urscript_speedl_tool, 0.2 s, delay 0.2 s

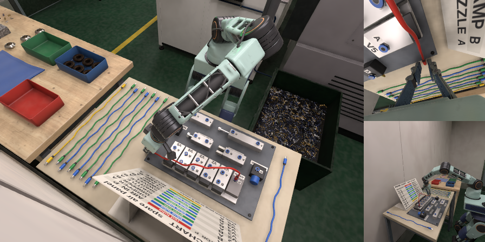R -103 751 391, -28 94 21, -60 0 -80, 22. Base. Camera 1651, 3 82 57, 100 -4 0

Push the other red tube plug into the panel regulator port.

speedl(in_tool([0.000, 0.000, 0.000, 0.00, 0.00, 0.00]), a=5)
rq_move(255)
set_base([0.000, 0.000, 0.00])
